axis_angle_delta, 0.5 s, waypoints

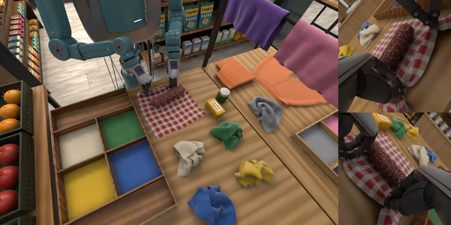R 395 -27 793, 0 0 -100, 96 28 0, 0, tips 13 48 122, 22 46 124, 4 50 126. L 394 120 765, 1 1 -100, -95 30 0, 0, tips 17 -45 124, 22 -59 124, 3 -45 124. Base. Camera 891 -159 1379, -47 26 -85, 43 90 4

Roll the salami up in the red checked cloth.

right position: 0.0 0.0 0.0; gripper: 0.0; thumb: 0.5 2.0 -1.0; index: -0.3 -1.3 -0.7; middle: 0.1 -1.0 -0.6
left position: 0.1 0.2 1.5; rotation: -0.47 0.88 0.00 0.6; thumb: 0.0 -1.8 -0.8; index: -0.1 1.1 -0.4; middle: 0.2 0.6 -0.3
base: 0.0 0.0 0.0
